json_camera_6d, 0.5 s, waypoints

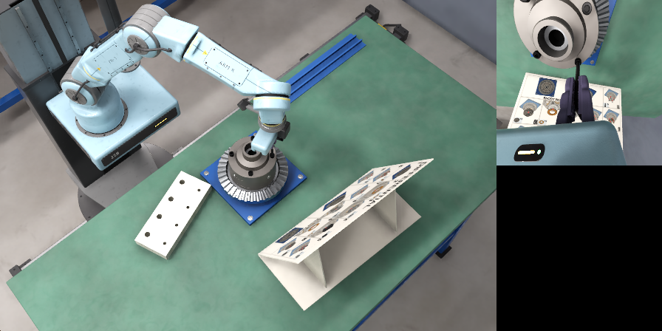R 62 -63 1480, 4 49 87, 45 -78 42, 5. Base. Camera 1453, -4 -49 -87
{"arm": {"position": [0.062, -0.063, 1.480], "rotation": [-0.891, -0.378, 0.252, 0.452, -0.785, 0.424], "gripper": 0.005}, "base": [0.000, 0.000, 0.000]}

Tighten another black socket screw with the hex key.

{"arm": {"position": [0.062, -0.062, 1.482], "rotation": [-0.891, -0.377, 0.251, 0.452, -0.785, 0.424], "gripper": 0.000}, "base": [0.000, 0.000, 0.000]}
